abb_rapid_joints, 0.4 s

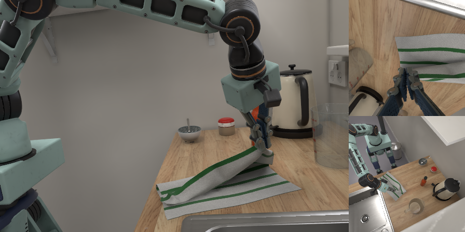R joints 35 51 40 71 -4 59 -129, 668 -19 1021, 16 43 -89, -82 -44 -36, 2. Torso joints 389. Camera 571 -672 1225, -14 97 -20, 99 12 -11
MoveAbsJ [35.0,51.2,39.8,70.8,-3.7,59.5,-129.2], vmax, fine, tool0;
g_MoveTo 2.3;
Set_torso [388.7];

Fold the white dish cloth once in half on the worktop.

MoveAbsJ [35.1,64.1,39.9,55.2,0.3,67.8,-129.4], vmax, fine, tool0;
g_MoveTo 4.6;
